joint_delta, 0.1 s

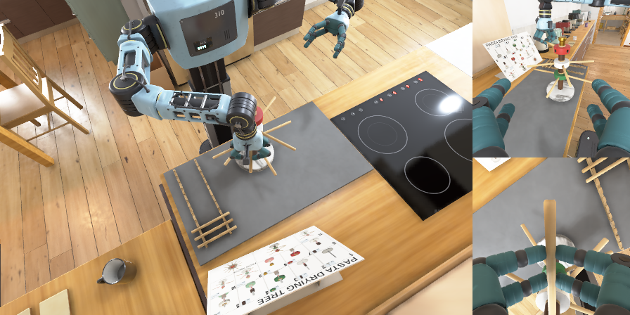R joints 96 23 -93 75 96 -87 171, 551 -78 266, 4 6 -100, -48 -88 -7, 4, tips 19 -11 108, 19 10 108, -19 11 108, -19 -10 108. L joints 112 130 -110 122 -31 73 -172, 320 333 347, 41 -87 -27, -91 -42 -4, 100, tips 19 58 131, 19 -58 131, -19 -58 131, -19 58 131. Torso joints 864. Base. Camera 886 -229 939, -46 14 -88, 44 89 -9

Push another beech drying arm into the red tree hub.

R500501501505501500510496t500503498i500494496m500494496r500506496 L500500500500500500500501t500500500i500500500m500500500r500500500 B500500500
